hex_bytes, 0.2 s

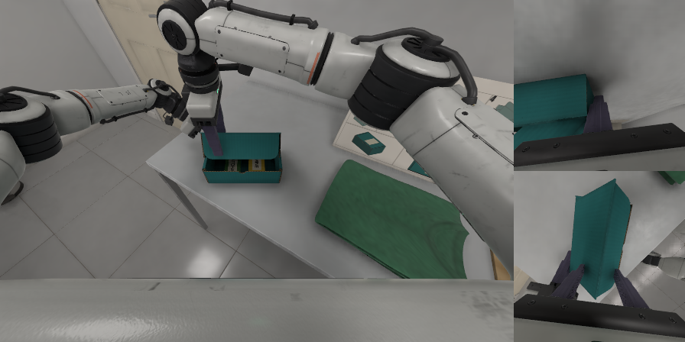R -104 337 349, 0 99 10, 0 10 -99, 71. L -103 453 467, 71 71 0, 0 0 100, 0. Base. Head 0 54. Camera 491, 0 81 58, 100 0 0

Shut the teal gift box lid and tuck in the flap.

7FE7D88C377F800802735800800800800800800FFF800800800800800
